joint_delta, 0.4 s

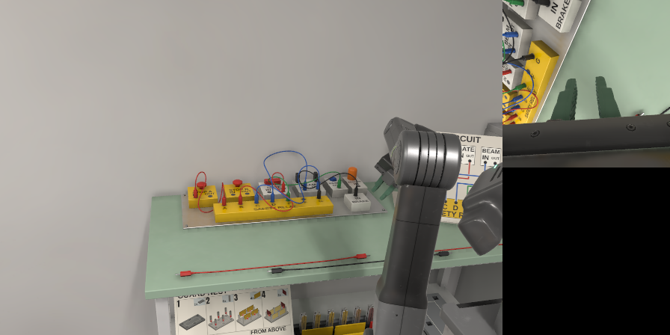R joints 23 15 78 22 66 27, 526 -182 995, 46 17 -87, -71 -52 -48, 23. Torso joints 275. Base. Camera -498 411 1575, 89 -17 -41, -18 -98 2

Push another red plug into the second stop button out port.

R572555456537641542500 B500500500
